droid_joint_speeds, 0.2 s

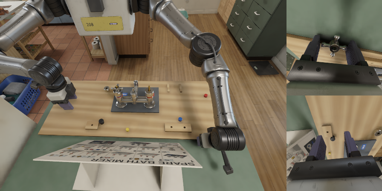R joints 78 32 -86 109 -100 92 -18, 474 -97 1010, 0 0 -100, -100 -8 0, 46. L joints 73 40 -98 39 96 -86 1, 580 494 872, -31 1 -95, 4 -100 -3, 63. Torso joints 387. Base. Camera 816 253 1485, -62 -6 -78, -4 100 -5

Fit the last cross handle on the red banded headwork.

[0.00, 0.00, 0.00, 0.00, 0.00, 0.00, 0.00, 0.52, 0.00, 0.00, 0.00, 0.00, 0.00, 0.00, 0.00, 0.35, 0.000, 0.000, 0.000, 0.00]
